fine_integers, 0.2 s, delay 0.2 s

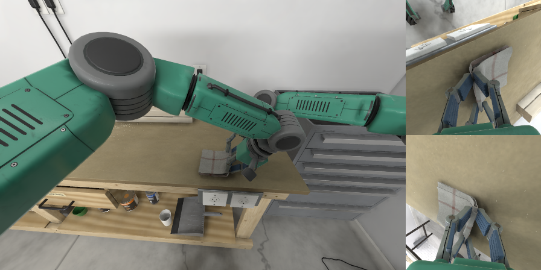R 535 -77 909, -14 45 -88, -6 -89 -44, 10. L 443 -70 909, 19 43 -88, 6 89 45, 4. Base. Camera 132 1 1281, 80 6 -60, 7 -100 0
53505,-7698,90892,-26704,283,2115,956,44315,-6991,90940,1490,28830,6698,392,0,0,0

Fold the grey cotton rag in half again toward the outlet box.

53468,-7573,90835,-26744,290,2136,3813,44310,-6892,90892,1483,28809,6633,3821,-1,15,-7
